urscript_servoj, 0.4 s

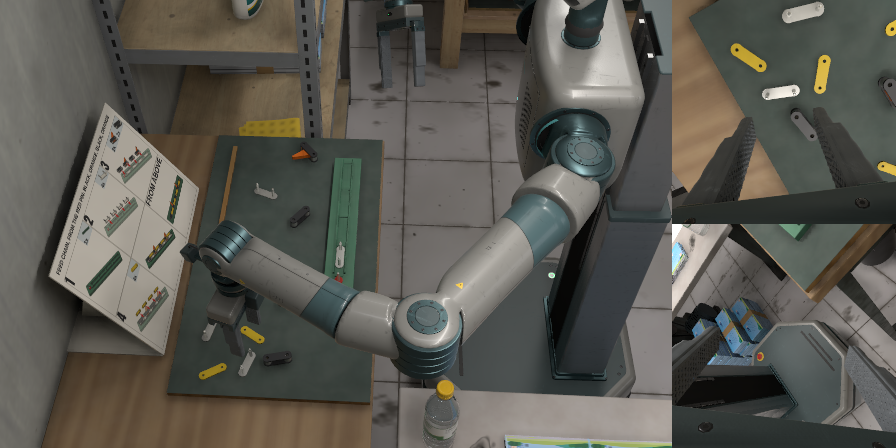R joints 46 83 -55 136 -65 59 -172, 359 -246 105, -8 68 -73, 51 -60 -61, 128. L joints 96 57 -95 88 93 -91 13, 641 434 127, 0 0 -100, -31 -95 0, 60. Torso joints 689. Base. Camera 399 1239 1496, 5 -61 -79, -100 -5 -3
servoj([0.8070, 1.4517, -0.9527, 2.3654, -1.1315, 1.0372, -3.0018]) # right
rq_move(0) # right
servoj([1.6814, 0.9876, -1.6515, 1.5296, 1.6285, -1.5833, 0.2203]) # left
rq_move(136) # left
set_torso([0.689])
set_base([0.000, 0.000, 0.0000])

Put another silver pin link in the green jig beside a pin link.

servoj([1.6311, 0.9761, -1.6564, 1.5082, 1.6042, -1.5355, 0.2105]) # left
set_base([0.000, 0.000, -0.0003])
